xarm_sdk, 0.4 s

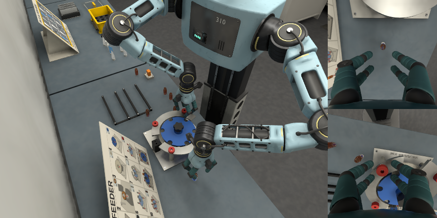R 195 -28 948, 0 0 -100, 14 99 0, 36, tips 18 -26 131, 19 26 131, -19 27 131, -19 -27 131. L 390 209 964, 0 0 -100, -95 31 0, 40, tips 19 28 131, 19 -29 131, -19 -28 131, -19 28 131. Base. Camera 742 396 1753, -46 -47 -76, -70 71 -2
right.set_servo_cartesian([195.4, -27.7, 947.5, 179.8, 0.1, 171.9])
right.set_gripper_position(273)
right.move_thumb(18.3, -25.9, 130.6)
right.move_index(18.6, 26.2, 131.0)
right.move_middle(-18.6, 26.7, 130.6)
right.move_ring(-18.6, -26.5, 130.8)
left.set_servo_cartesian([390.3, 209.2, 964.0, -179.9, -0.1, -108.1])
left.set_gripper_position(308)
left.move_thumb(18.9, 28.2, 131.4)
left.move_index(18.6, -28.5, 131.1)
left.move_middle(-18.6, -27.8, 130.7)
left.move_ring(-18.6, 27.8, 130.9)
base.move(0.0, 0.0, 0.0)

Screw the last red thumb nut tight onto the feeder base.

right.set_servo_cartesian([195.3, -27.7, 945.2, 180.0, 0.0, 176.0])
right.set_gripper_position(275)
right.move_thumb(18.4, -26.7, 130.6)
right.move_index(18.6, 26.0, 131.0)
right.move_middle(-18.6, 26.5, 130.6)
right.move_ring(-18.6, -26.9, 130.7)
left.set_gripper_position(307)
left.move_thumb(18.7, 28.0, 130.9)
left.move_middle(-18.6, -28.1, 130.7)
left.move_ring(-18.6, 27.6, 130.8)
